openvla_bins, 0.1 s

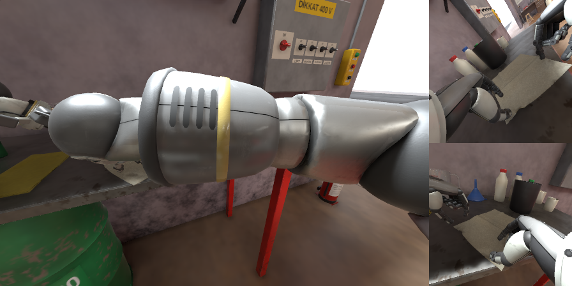R -203 45 335, -50 66 55, 25 -50 83, 16, tips 12 20 104, 13 59 105, 5 37 62, -9 34 55, -18 33 50. L -324 15 398, 17 84 51, -60 50 -62, 16, tips 12 -19 105, 13 -60 105, 5 -37 62, -8 -34 56, -18 -33 50. Head 24 24. Camera 1129, 0 -91 -41

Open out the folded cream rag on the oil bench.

130 127 129 120 129 125 51 128 128 128 128 128 128 128 128 128 128 128 128 128 128 128 125 125 133 120 129 139 53 128 128 128 128 128 128 128 128 128 128 128 128 128 128 128 128 128
